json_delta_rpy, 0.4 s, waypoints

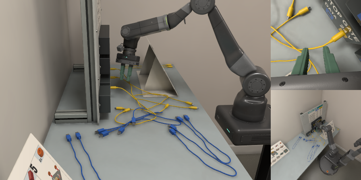R 645 -181 119, 16 28 -95, 86 -52 0, 26. Base. Camera 713 1087 613, -9 -91 -40, -100 9 2

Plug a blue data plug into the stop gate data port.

{"arm": {"position": {"x": -14.0, "y": 158.9, "z": -11.6}, "rotation": {"roll": 4.4, "pitch": -2.6, "yaw": 25.4}}, "base": {"forward": 0.1, "left": 0.0, "turn_left": 0.0}}
